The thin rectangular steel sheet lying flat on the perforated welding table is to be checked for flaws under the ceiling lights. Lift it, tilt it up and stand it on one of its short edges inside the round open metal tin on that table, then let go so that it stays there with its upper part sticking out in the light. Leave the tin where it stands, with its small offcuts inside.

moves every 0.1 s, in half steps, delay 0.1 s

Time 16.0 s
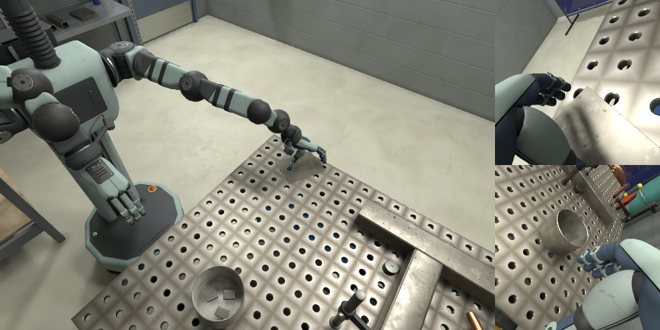C550 R437630329500600500578500438081t513490603i518589604m503590605r489590602e351566340 L552676397509597478404502473081t513521598i518400597m503400599r489399596e461623429

L494510501e503500506
L494506503e503500504
L492504503e501500504
Le498502502
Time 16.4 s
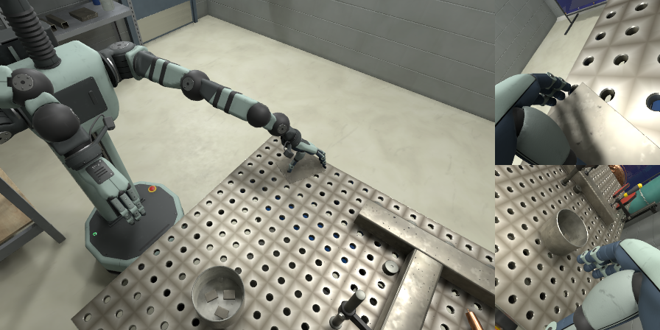C550 R437630329500600500578500438081t513490603i518589604m503590605r489590602e351566340 L553678396508597478404502473081t513521598i518400597m503400599r489399596e462623430

L492500503
hold
Lt499500499
hold
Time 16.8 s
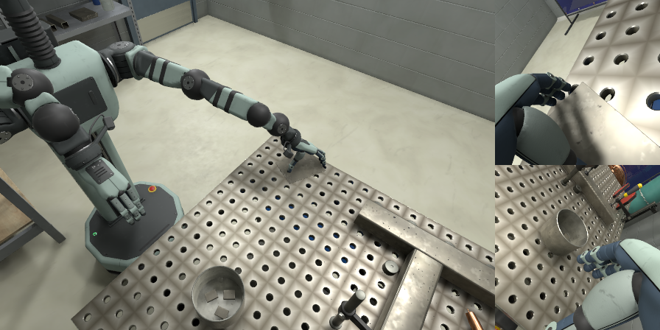C550 R437630329500600500578500438081t513490603i518589604m503590605r489590602e351566340 L553678396509597478404502473081t513521597i518400597m503400599r489399596e462623431

Lm500500499
L492500503
hold
Lt502501500m501500500
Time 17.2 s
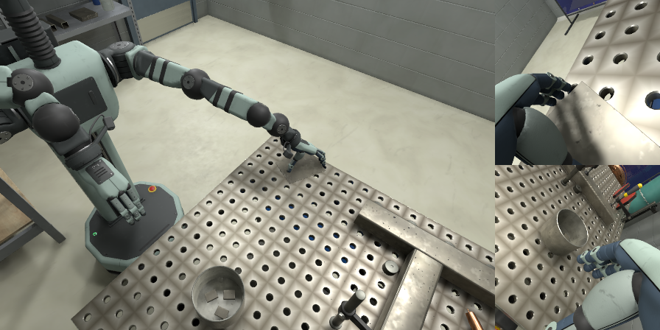C550 R437630329500600500578500438081t513490603i518589604m503590605r489590602e351566340 L552679396509597478404502473081t512521597i518400597m503399598r489399596e462622431

Lm500500501
hold
hold
L490502504t499500500
